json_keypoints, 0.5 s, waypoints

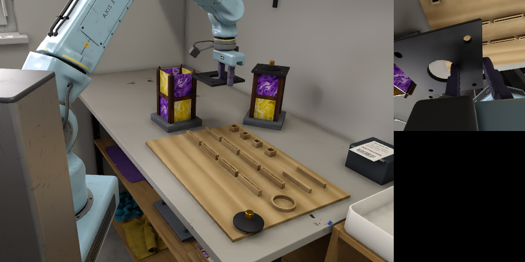R 506 -354 222, 0 -1 -100, -84 -54 1, 34. Base. Camera -494 -298 504, 91 1 -42, 3 -100 3
{"arm": {"points": [505.5, -352.6, 341.9, 528.6, -339.7, 221.8, 482.6, -368.8, 222.1]}, "base": [0.0, 0.0, 0.000]}

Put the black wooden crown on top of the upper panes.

{"arm": {"points": [608.0, -250.5, 364.0, 627.7, -239.4, 243.9, 589.2, -264.6, 244.1]}, "base": [-0.1, 0.0, 0.000]}
